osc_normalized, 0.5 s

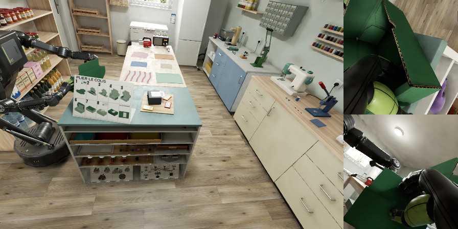R 475 -96 936, 38 79 -48, 21 43 88, 44, tips 18 33 125, 21 92 125, 4 91 125, -13 92 121, -28 94 108. L 598 88 879, 26 -9 -96, 46 88 4, 94, tips 15 8 124, 21 -100 126, 4 -102 125, -13 -103 122, -28 -102 104. Base. Camera 1001 -1381 1701, 21 75 -63, 98 -17 12

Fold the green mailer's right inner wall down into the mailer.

[0.022, 0.039, -0.011, -0.287, 0.142, -0.063, 0.09, 0.000, 0.000, 0.000, 0.000, 0.000, 0.000, 0.000, 0.000, 0.000, 0.000, 0.000, 0.000, 0.000, 0.000, 0.000, 0.000, 0.000, 0.000, 0.000, 0.000, 0.000, -1.00, -0.001, -0.007, -0.003, 0.002, -0.031, -0.016, 0.000, 0.000, 0.000, 0.000, 0.000, 0.000, 0.000, 0.000, 0.000, 0.000, 0.000, 0.000]
